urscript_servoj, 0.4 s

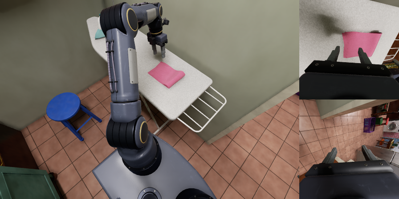R joints 17 4 -2 131 -164 1 47, 443 -317 1009, 68 0 -73, 73 0 68, 80. L joints 36 39 7 62 -9 77 -29, 500 479 973, 1 -25 -97, 0 -97 25, 59. Torso joints 538. Camera 19 50 1536, 35 37 -86, 73 -69 0
servoj([0.3009, 0.0629, -0.0373, 2.2873, -2.8646, 0.0231, 0.8130]) # right
rq_move(69) # right
servoj([0.6292, 0.6768, 0.1192, 1.0746, -0.1620, 1.3389, -0.5094]) # left
rq_move(118) # left
set_torso([0.538])

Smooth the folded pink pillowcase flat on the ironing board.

servoj([0.2996, 0.0620, -0.0382, 2.2876, -2.8639, 0.0225, 0.8127]) # right
servoj([0.4329, 0.6770, 0.0133, 1.3024, -0.3643, 1.0469, -0.2645]) # left
rq_move(255) # left
